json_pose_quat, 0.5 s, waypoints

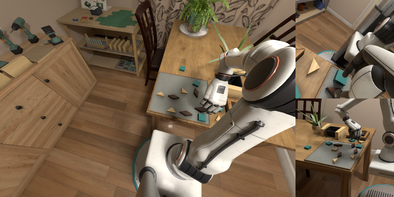R 392 -122 87, 0 -1 -100, -100 4 0, 23, tips 21 35 176, 21 98 178, 9 62 105, -14 57 93, -31 55 85. Base. Camera 7 174 668, 50 14 -85, 27 -96 0
{"arm": {"position": [0.392, -0.122, 0.087], "rotation": [0.003, 0.694, -0.720, 0.005], "gripper": 0.023, "thumb": [0.021, 0.035, 0.176], "index": [0.021, 0.098, 0.178], "middle": [0.009, 0.062, 0.105], "ring": [-0.014, 0.057, 0.093], "little": [-0.031, 0.055, 0.085]}, "base": [0.000, 0.000, 0.000]}

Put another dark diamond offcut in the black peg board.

{"arm": {"position": [0.354, 0.010, 0.072], "rotation": [0.000, 0.833, -0.553, 0.000], "little": [-0.030, 0.056, 0.084]}}
